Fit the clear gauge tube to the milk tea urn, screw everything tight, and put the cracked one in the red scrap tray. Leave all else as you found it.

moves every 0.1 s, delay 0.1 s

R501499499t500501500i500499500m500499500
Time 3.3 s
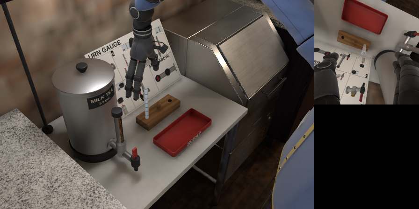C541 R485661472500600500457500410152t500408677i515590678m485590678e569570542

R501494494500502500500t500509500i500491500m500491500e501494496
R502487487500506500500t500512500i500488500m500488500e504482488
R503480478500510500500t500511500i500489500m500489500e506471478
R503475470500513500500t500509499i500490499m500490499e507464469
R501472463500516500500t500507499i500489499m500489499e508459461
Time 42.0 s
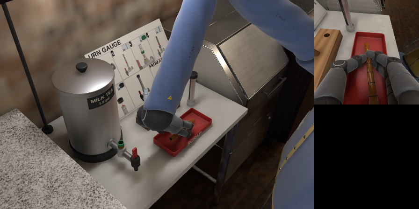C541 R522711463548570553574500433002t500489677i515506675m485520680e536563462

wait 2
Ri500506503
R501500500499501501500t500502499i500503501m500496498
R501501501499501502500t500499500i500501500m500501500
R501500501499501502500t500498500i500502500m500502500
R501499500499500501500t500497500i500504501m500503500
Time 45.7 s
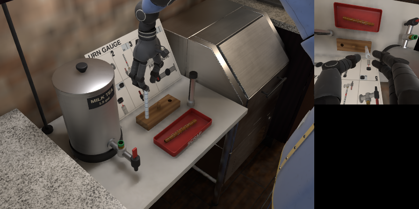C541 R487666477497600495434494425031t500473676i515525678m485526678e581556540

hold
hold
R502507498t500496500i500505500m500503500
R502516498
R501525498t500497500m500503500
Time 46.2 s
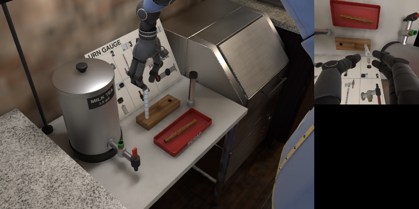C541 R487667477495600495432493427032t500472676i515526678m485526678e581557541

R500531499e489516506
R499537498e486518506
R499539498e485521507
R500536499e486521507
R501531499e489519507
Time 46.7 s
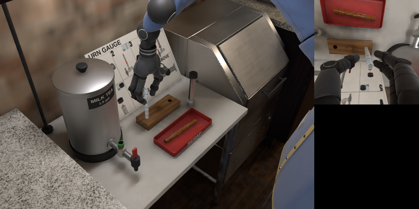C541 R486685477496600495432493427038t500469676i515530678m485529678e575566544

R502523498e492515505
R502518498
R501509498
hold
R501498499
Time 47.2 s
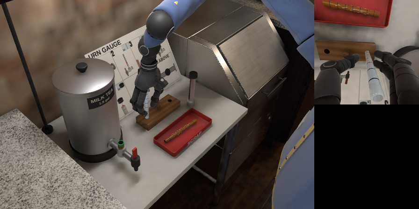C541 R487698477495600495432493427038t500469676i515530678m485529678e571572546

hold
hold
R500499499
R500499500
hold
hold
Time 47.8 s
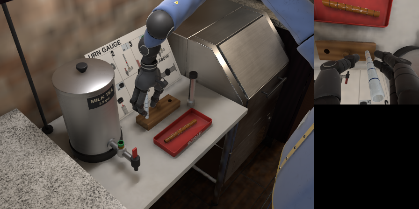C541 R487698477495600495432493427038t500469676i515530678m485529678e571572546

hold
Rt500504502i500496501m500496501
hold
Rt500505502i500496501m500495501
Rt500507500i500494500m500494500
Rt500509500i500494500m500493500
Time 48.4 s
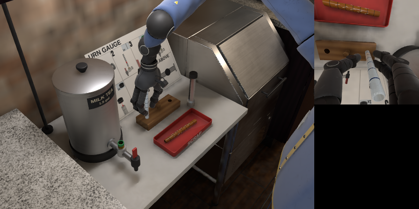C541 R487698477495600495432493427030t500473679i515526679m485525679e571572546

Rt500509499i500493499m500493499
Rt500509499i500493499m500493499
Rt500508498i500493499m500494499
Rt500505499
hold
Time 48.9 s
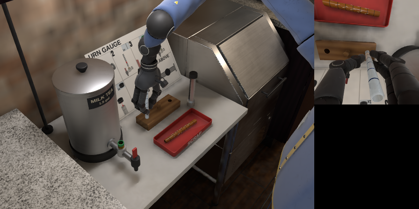C541 R487698477495600495432493427007t500486677i515516678m485516678e571572546

Rt500502500
Rt500503499i500498500
Ri500497499
Rt500504498m500499499
Ri500496499
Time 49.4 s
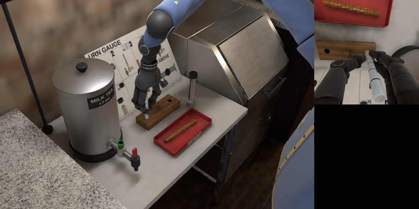C541 R487698477495600495432493427005t500488677i515515678m485515678e571572546

Rt500504498i500496499m500498499
Rt500503498i500496498
hold
R501495498
R501490498
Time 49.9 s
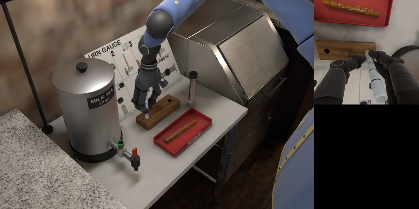C541 R487698477495600495432493427004t500488676i515514678m485515678e571572546

R501485498
R501482499
R501477499
R501473498e508486495
R499469487
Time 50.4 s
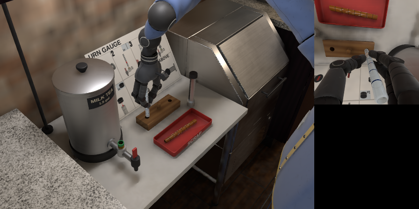C541 R487688477495600495432493427004t500488676i515514678m485515678e574569546

R497468474
R495472460
R493478451e482488470
R491482448e478489466
R488482450e478491467
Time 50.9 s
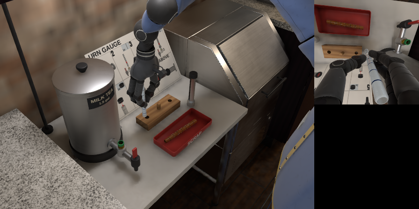C541 R485674459495600495432493427003t500488676i515514678m485515678e571560534

R483483452500501500500e476494465
R478486453e474497463
R474487455e474498462
R474488459e477499464
R478495467e480503471
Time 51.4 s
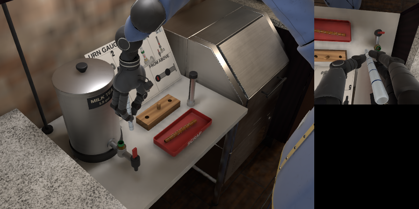C541 R473667434496600496432494427003t500488676i515514678m485515678e558556513

R484503477e483507480
R490507487
R497507495
R501504499
hold
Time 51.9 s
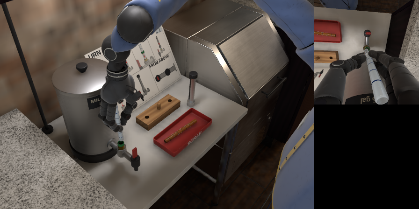C541 R467669425496600495432494427003t500488676i515514678m485515678e551558503

hold
hold
R499503497
R498506496
R498505497
hold
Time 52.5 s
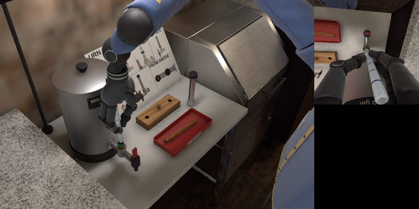C541 R467671425495600495432493427003t500488676i515514678m485515678e550559503

hold
hold
R500499498
R499501498
hold
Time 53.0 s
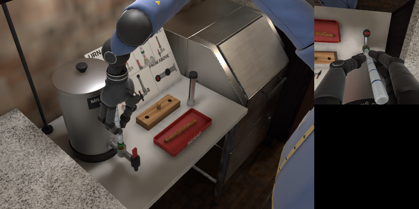C541 R466671425495600495432493427003t500488676i515514678m485515678e549559503

hold
R500499499
R500500499
R500501499
R500502499
R501503498
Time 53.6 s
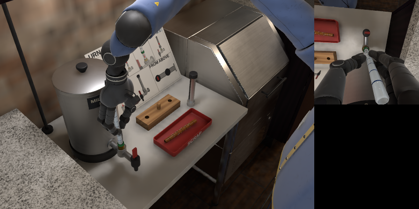C541 R466672425495600495432493427003t500488676i515514678m485515678e549560503

R501503499
R501503499
R501502499
R500501499
R500500499
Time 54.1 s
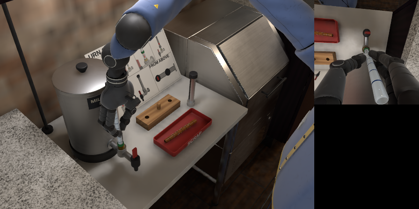C541 R466674425495600495432493427003t500488676i515514677m485515678e548561504

R500501499
R500502499
R500503499
R500504498
R500505498
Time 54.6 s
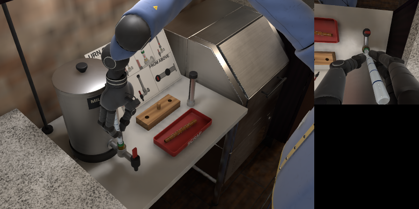C541 R466675425495600495432493427003t500488676i515514677m485515678e547562504

R501505498
R501504499
R501503499e499502500
R501504499e499502500
R500498499e498503501
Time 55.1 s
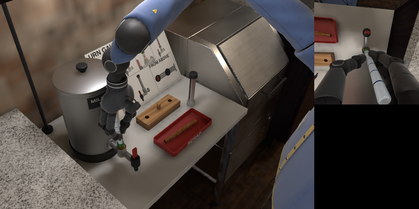C541 R466678425495600495432493427003t500489676i515514677m485515678e547563504

R500496499
hold
hold
hold
hold
Rt500500501i500501500m500500501
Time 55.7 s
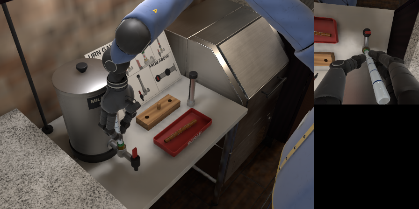C541 R466678425495600495432493427003t500488676i515514677m485515678e547563504

Rt500499500i500499500m500499500
Rt500499500i500501500m500502500
Rt500497500i500503500m500503500
Rt500496500i500504500m500505500
R500499499500501500500t500490500i500509500m500509500
Rt500483500i500516500m500516499
Rt500483500i500515500m500514500
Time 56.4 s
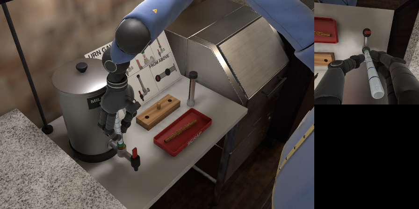C541 R466678425495600495431493428014t500483676i515518678m485519678e547563504

Rt500488500
Rt500494500
hold
hold
hold
R501491499t500498500i500502500m500503500
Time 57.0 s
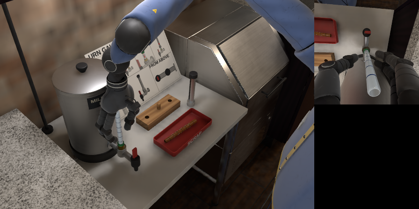C541 R466678425495600495431493428045t500465676i515533678m485533678e547563505

R501482499
R501471499m500502500
R500463499
R499454499e514478490
R500448500500499500500e518474487
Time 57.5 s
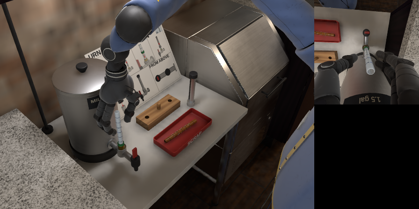C541 R466667425495600495431493428049t500464676i515535678m485535678e550558504

R508453507501495500500
R517464518501491500500
R526484530500487499500
R533502538500485499500e527495536
R536512542501484499500e529498540
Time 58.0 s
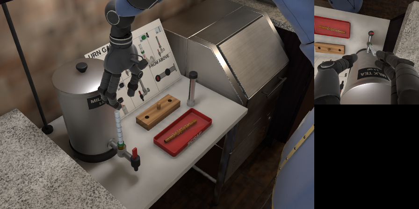C541 R472646433495600495441493420049t500463676i515535678m485535678e564547507

R538512542501484500500e531500540
R538512542501484499500e533502539
R536511542501484499500e533502536
R536511542501484499500e533503534
R537511541501484499500e535504534
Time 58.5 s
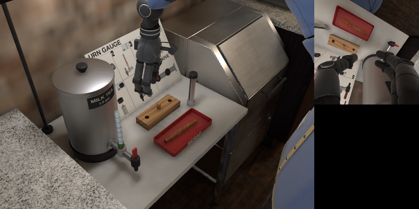C541 R492653456497600494467494406049t500463676i515535678m485535678e582546529

R537511541501484499500e535505532
R536511540501485499500e535505529
R535511539501485499500e535506527
R534510538501484499500e536508525
R535510538501484499500e536508524
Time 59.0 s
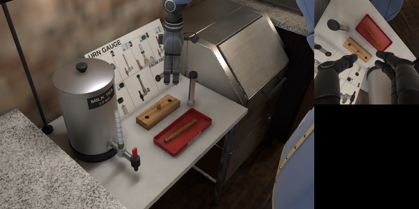C541 R511660479499600494496494400049t500463676i515535678m485535678e602549546

R535510536501485499500e536509523
R532508532501487500500e533509520
R528507529501488500500e530509517
R520506523502491499500
R514505517502493499500
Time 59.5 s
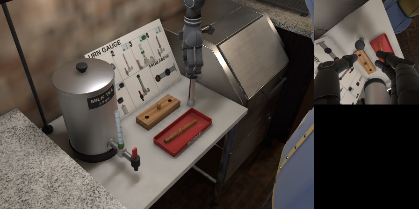C541 R529666499500600495524495403049t500463676i515535678m485535678e622554558

R507502508
hold
hold
R500498498500500500500
R500500499
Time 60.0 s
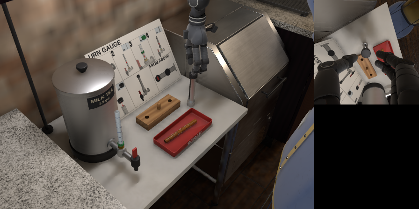C541 R532667504501600496529496405049t500463676i515535678m485535678e625555560

R501507501
R501515502
R500524502499500499500e493514509
R499531501498500499500e490517511
R499538500e487521513
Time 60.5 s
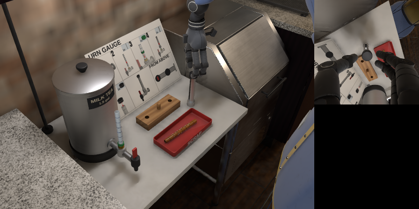C541 R532674505502600495530495405049t500463676i515535678m485535678e623558562

R500541499499500500500e486525515
R502539499e487534520
R503533499e489534520
R503525499
R502517498
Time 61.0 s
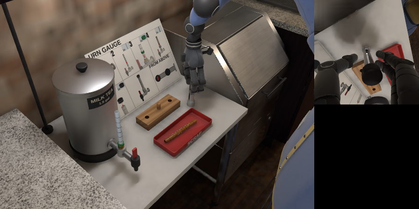C541 R533695505503600493530493405049t500463676i515535678m485535678e615572570

R501508498
hold
hold
R501499499
hold
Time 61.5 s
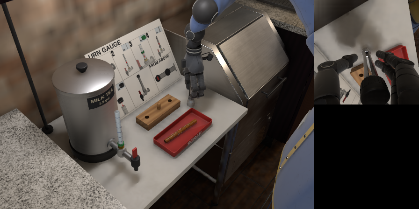C541 R533700505502600493530493405049t500463676i515535678m485535678e613575571

R499499498t500508500i500492500m500491500
R498498498t500512500i500489500m500488500
R498498498t500512500i500489500m500488500
Rt500512500i500489500m500488500
Rt500511500i500489500m500488500
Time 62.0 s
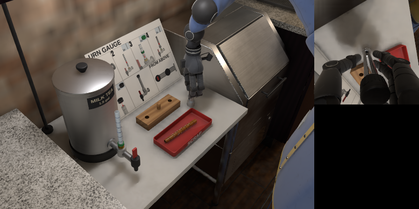C541 R532700505502600493530493405027t500475676i515525678m485524678e613575571

R501499499t500502499i500499500m500498499
Rt500509496i500493498m500493497
Rt500518491i500487494m500487494
Rt500525488i500480492m500481492
hold
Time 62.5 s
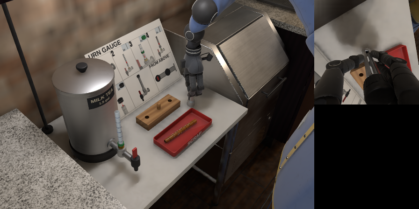C541 R532700505502600493530493405012t500483675i515519677m485516677e613575571

Rt500518492i500484494m500486494
Rt500515494i500486495m500488496
hold
hold
hold
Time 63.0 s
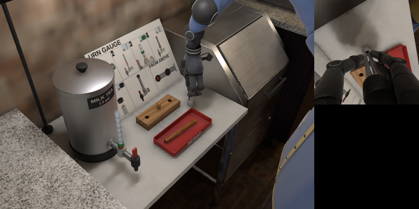C541 R532700505502600493530493405011t500483675i515518677m485516677e613575571

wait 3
R500490498
R500480497
R497471493500503500500e507488495
R491466487500507500500t500517493i500485494e502484490
R482463478500509500500t500519491i500483493m500486494e491481485
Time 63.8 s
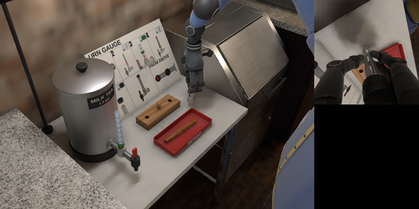C541 R532693504502600493528493404011t500483675i515518677m485516677e615572570

R475464469500510500500t500522490i500481492m500484493e480480480
R471466463500511500500t500523489i500480492m500482493e473481477
R470469461500512500500m500483493e471484475
R470470462500512500500e472485475
R470471463499511500500e473486475
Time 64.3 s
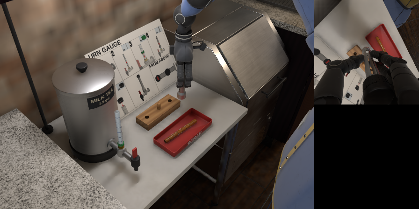C541 R518675488501600493508493401011t500484675i515518677m485515677e604560557

R470471462499511500500e473487474
R469472461500511501500e472488472
R469472461500511501500e473490471
R468471461500511501500e473490470
R469473462500511500500e474491469
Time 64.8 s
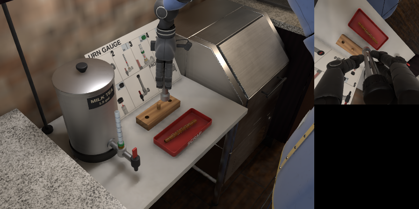C541 R502660467499600493487493401011t500484675i515518677m485515677e588552541

R469472462499512500500e474491467
R469472462500511501500e476491466
R470470461500511501500e476491464
R469471461500512501500e476492462
R469471461500511501500e477493460
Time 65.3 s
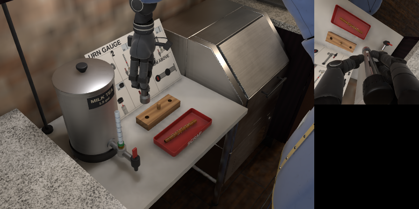C541 R485645447498600494466493406011t500484675i515518677m485515677e574546521

R471474463500510500500e479494460
R473477465500510500500e485491457
R477484470500508501500e492489460
R482490476500506501500e493493469
R490498486500504501500
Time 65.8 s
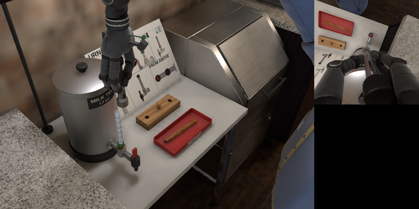C541 R469633429497600494449493414011t500484675i515518677m485515677e566540497

R495503493500502501500
R499503498
hold
R501499498t500522489i500479491
R501499498
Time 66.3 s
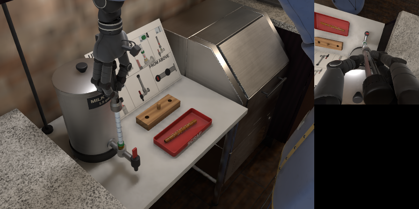C541 R466634425496600494446493416011t500484675i515518677m485515677e563540493

hold
hold
R501499499
R501500499
hold
hold
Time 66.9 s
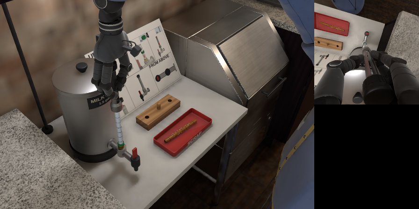C541 R466634425496600494446493416011t500484675i515518677m485515677e563541494

hold
R501500499
R501502499499500501500
R501504499
R501504499
R501504497
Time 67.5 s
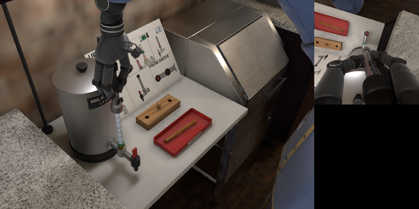C541 R466636425495600493446491416011t500484675i515518677m485515677e563542496

R501504497
R501503497
R501503498
R501502498
R501501498
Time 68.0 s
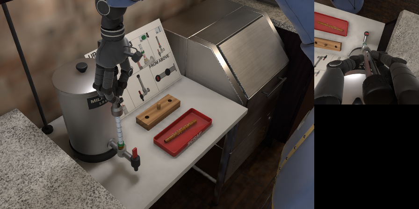C541 R466638425495600493446492416011t500484675i515518677m485515677e562543497

hold
hold
hold
R500503499
R501510498
R500518498
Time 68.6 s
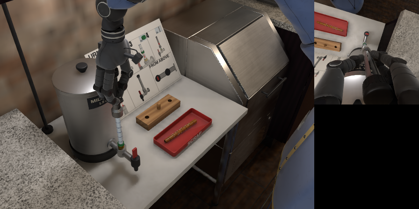C541 R467640425495600493446491416011t500484675i515518677m485515677e562544497

R499525498e490512506
R499531499e489514507
R500534499
R501533498
R502531498
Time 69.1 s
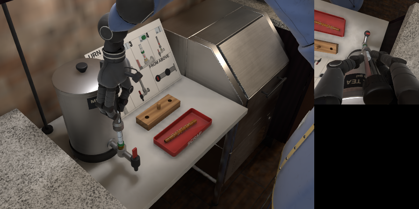C541 R466656425495600493446492416011t500484675i515518677m485515677e556550501

R501528498
R501524499e491513505
R501517499e494508503
R501510498
R501504498
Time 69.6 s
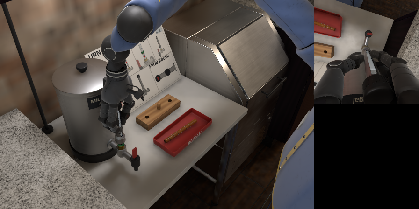C541 R466669424495600493446492416011t500484675i515518677m485515677e551557504

R500501499
hold
Rt500521490i500478490
hold
R500499501
R500500503499500500500
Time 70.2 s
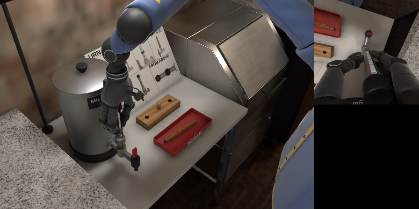C541 R466670424495600493446491416011t500484675i515518677m485515677e550558504

R500500502
hold
hold
hold
hold
